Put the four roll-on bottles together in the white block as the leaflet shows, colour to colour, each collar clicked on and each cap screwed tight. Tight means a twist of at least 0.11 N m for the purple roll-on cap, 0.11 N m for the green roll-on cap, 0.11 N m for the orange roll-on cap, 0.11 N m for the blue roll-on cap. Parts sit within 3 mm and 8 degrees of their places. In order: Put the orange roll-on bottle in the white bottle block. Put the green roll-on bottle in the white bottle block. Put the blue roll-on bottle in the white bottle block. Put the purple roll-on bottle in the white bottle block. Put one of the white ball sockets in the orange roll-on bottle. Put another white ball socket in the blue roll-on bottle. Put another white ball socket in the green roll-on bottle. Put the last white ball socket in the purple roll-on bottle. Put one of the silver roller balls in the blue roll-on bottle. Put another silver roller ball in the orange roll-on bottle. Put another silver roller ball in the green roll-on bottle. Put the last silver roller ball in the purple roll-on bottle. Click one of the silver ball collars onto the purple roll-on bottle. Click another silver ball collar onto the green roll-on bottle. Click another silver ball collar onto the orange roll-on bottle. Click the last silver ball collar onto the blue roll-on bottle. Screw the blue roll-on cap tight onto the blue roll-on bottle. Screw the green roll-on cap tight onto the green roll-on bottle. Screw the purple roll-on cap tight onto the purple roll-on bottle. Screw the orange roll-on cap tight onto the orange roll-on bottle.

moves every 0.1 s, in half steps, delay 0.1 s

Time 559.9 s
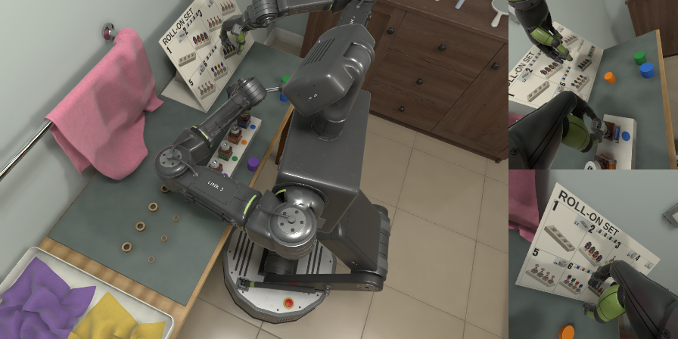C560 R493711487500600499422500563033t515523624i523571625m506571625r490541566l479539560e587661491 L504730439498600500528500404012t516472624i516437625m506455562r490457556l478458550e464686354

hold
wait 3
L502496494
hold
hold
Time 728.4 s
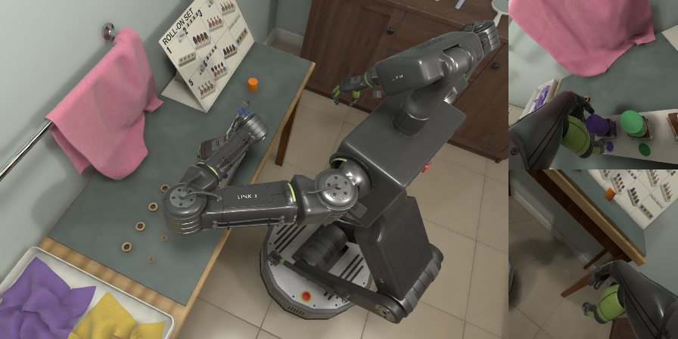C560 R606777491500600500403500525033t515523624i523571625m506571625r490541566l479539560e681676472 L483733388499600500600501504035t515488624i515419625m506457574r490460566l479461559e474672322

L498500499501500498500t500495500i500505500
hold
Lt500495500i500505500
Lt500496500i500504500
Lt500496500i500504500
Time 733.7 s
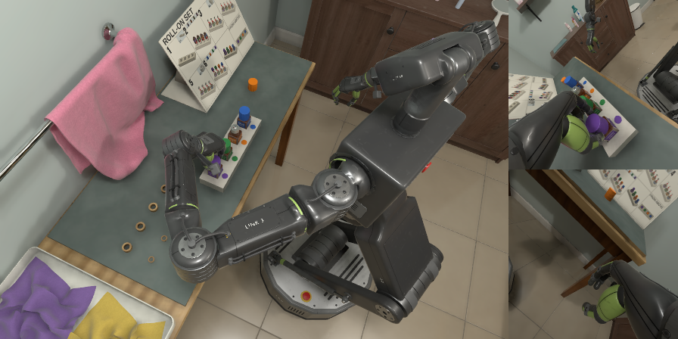C560 R606777491500600500403500525033t515523624i523571625m506571625r490541566l479539560e681676473 L482734389500600500437500423018t515476624i515431625m507455563r490457556l478458551e480675300

L501500498500538500500
L501500498500538500500
L499500498500538500500
L499500498500538500500
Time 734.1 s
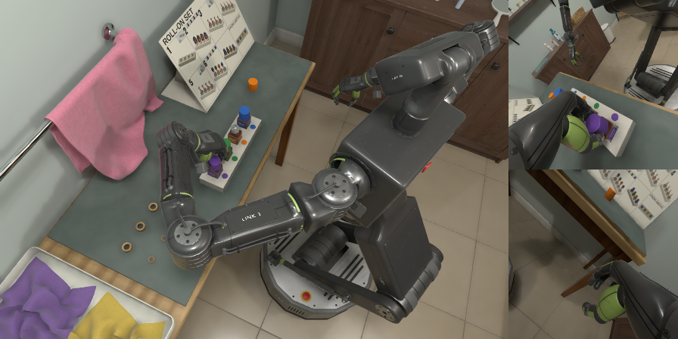C560 R606777491500600500403500525033t515523624i523571625m506571625r490541566l479539560e681676473 L482734389500600500417500444018t515476624i515431625m507455563r490457556l478458551e478675307

L501500498499538502500
L501500498499538502500
L501502498500538500500
L499500498500538500500
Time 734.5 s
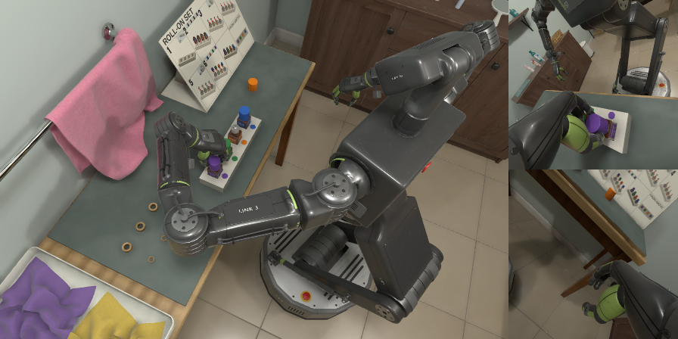C560 R606777491500600500403500525033t515523624i523571625m506571625r490541566l479539560e681676473 L482734389500600500405500470018t515476624i515431625m507455563r490457556l478458551e475676314

L499500498498538499500
L501500498498538499500
L501500498499538502500
L499500498499538502500
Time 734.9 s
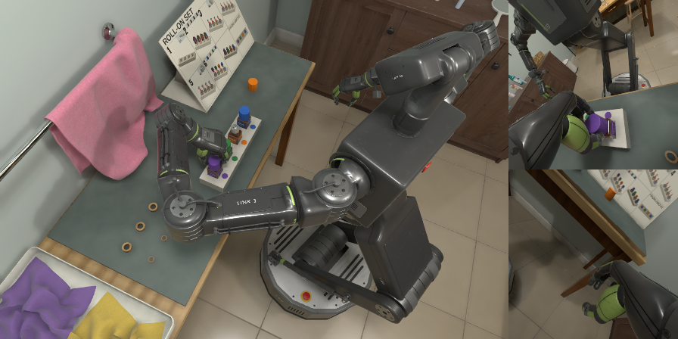C560 R606777491500600500403500525033t515523624i523571625m506571625r490541566l479539560e681676472 L483734389500600500400500498018t515476624i515431625m507455563r490457556l478458551e474677321

L499500498500538500500
L499500498500538500500
L499500498500538500500
L501500498500538500500
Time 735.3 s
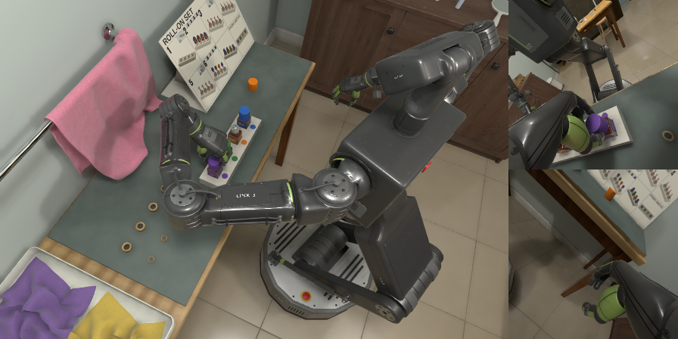C560 R606777491500600500403500525033t515523624i523571625m506571625r490541566l479539560e681676473 L482734389500600500404500527018t515476624i515431625m507455563r490457556l478458551e473677328

L501500498500538500500
L501500498499540502500
L499500498499540502500
L499500498500538500500i502514497
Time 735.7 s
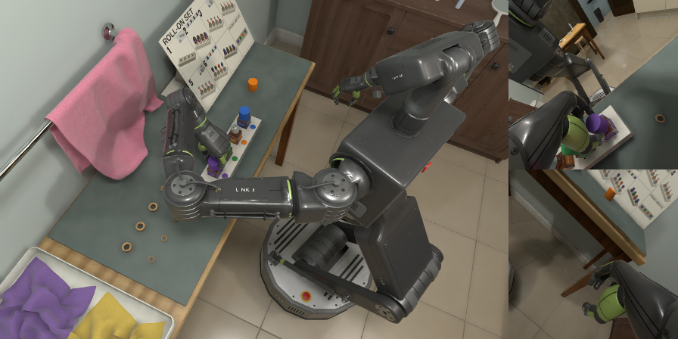C560 R606777491500600500403500525033t515523624i523571625m506571625r490541566l479539560e681676473 L483734389500600500415500553018t515476624i515431625m507455563r490457556l478458551e473678333

L499500498500538500500
L501502498500538500500
L501500498500538500500
L499500496500538500500
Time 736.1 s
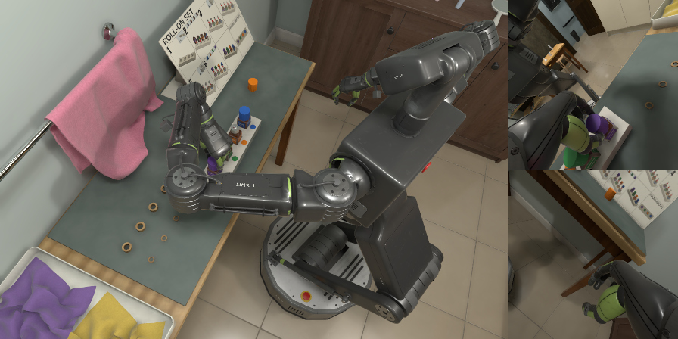C560 R606777491500600500403500525033t515523624i523571625m506571625r490541566l479539560e681676472 L483734389500600500434500575018t515476624i516431625m507455563r490457556l478458551e473678338

L499500496500538500500
L499500498502536501500
L499500498502522501500
hold
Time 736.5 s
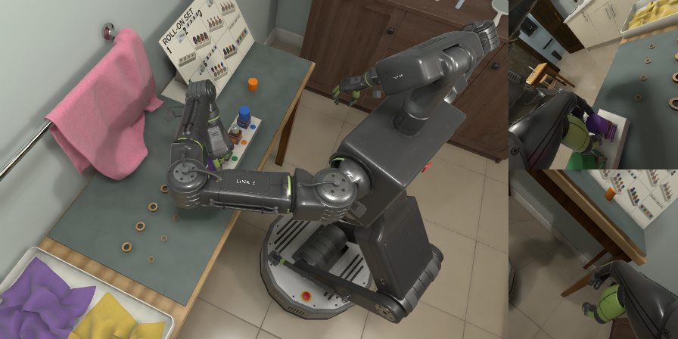C560 R606777491500600500403500525033t515523624i523571625m506571625r490541566l479539560e681676472 L483734389500600500458500591018t515476624i516431625m507455563r490457556l478458551e473678341

hold
L499498502t501491498i501511497e500486508
Lt500497499i500504499
L498498501t500501500i500499500
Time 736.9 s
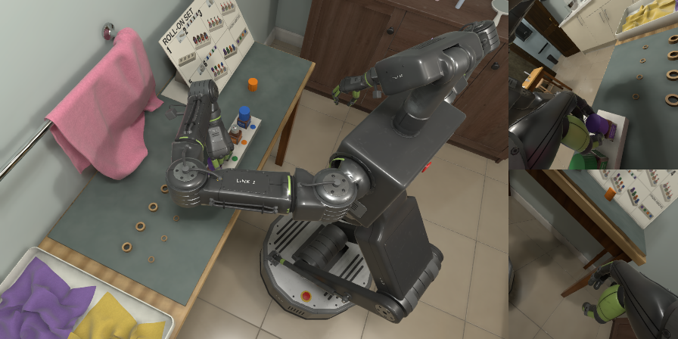C560 R606777491500600500403500525033t515523624i523571625m506571625r490541566l479539560e681676473 L483734389500600500461500592018t515476624i516431625m507455563r490457556l478458551e473676341

L498498499500494500500t500503500i500497500e499490502
L501498498500464500500t500505500i500495500e502472494
L501498498500430500500t500512500i500488500m500501505r500502504l500501504e499476479
L499498498500412500500t500509500i500489500m500501506r500501504l500501503
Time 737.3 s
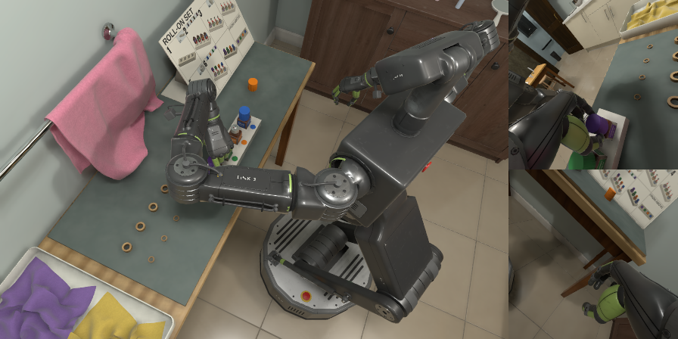C560 R606777491500600500403500525033t515523624i523571625m506571625r490541566l479539560e681676473 L482734390500600500451500587023t515479624i515428625m507455563r490457556l478458551e473673341

L499498496500410500500i500493500m500500506r500502507l501502506
L499498496502412499500i500499500m499500506r500500504l500501503e500502444
L499498496502412499500m499500506r500500504l500500503
L501498496500412500500t500500501r500500502l500500502
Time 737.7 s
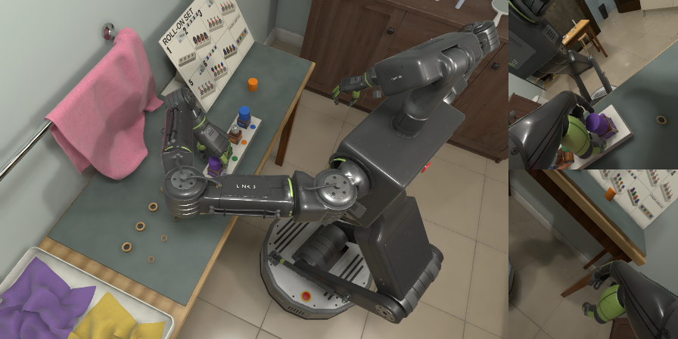C560 R606777491500600500403500525033t515523624i523571625m506571625r490541566l479539560e682676472 L482734389500600500408500538036t515488624i515418625m507456570r490459562l478460556e473673332

L501500496500412500500r500500502
L501498498502412501500
L503500497502412499500r500500501l501500501
L503500497501412498500r500501501
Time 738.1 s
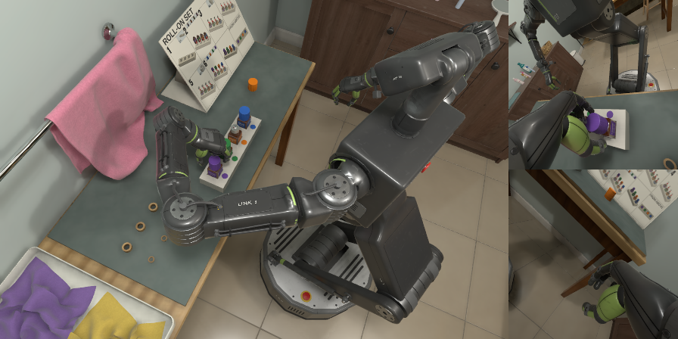C560 R606777491500600500403500525033t515523624i523571625m506571625r490541566l479539560e682676472 L482734389500600500404500473036t515488625i515418625m506456574r490459564l478460558e475674316

L501500498500410500500
L501498498502410501500r500501501l500501501e531492429
L501498498502412501500
L501498498500418500500
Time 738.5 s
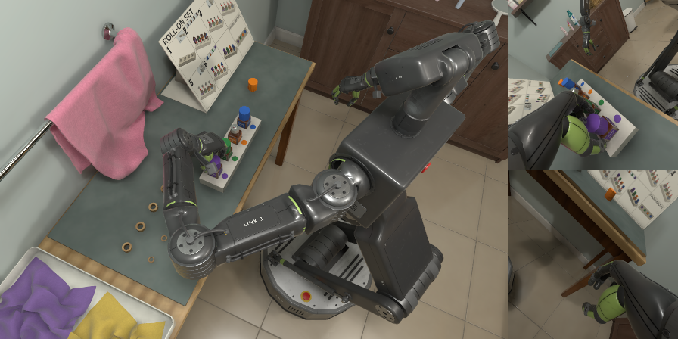C560 R606777491500600500403500525033t515523624i523571625m506571625r490541566l479539560e681676473 L482734389500600500442500419036t515488625i515418625m506456574r490460566l479461559e481674300

L501500498500422500500
L502498499500424500500
L502498499500426500500
L500498500500428500500
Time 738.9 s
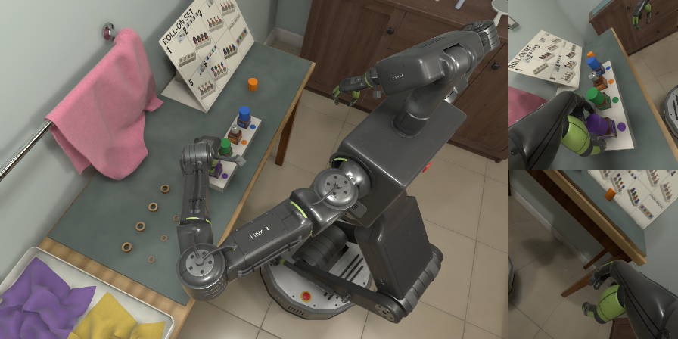C560 R606777491500600500403500525033t515523624i523571625m506571625r490541566l479539560e681676473 L482734389500600500497500400036t515488625i515418625m506456574r490460566l479461560e486674291

L500498500500426500500
L500500500500422500500
L498500499502416501500
L498498501502412501500e462496565
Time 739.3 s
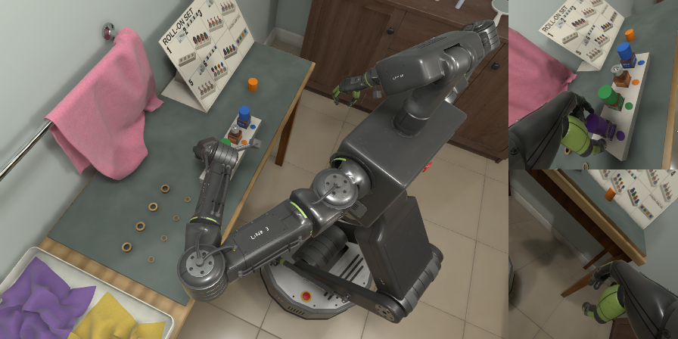C560 R606777491500600500403500525033t515523624i523571625m506571625r490541566l479539560e681676473 L483734389501600500550500414036t515488625i515418625m506456574r490460566l479461560e485675292

L499498502500410500500
L498498501498410499500
Re500502500 L498500501498410499500e464492608
L498498499498414499500
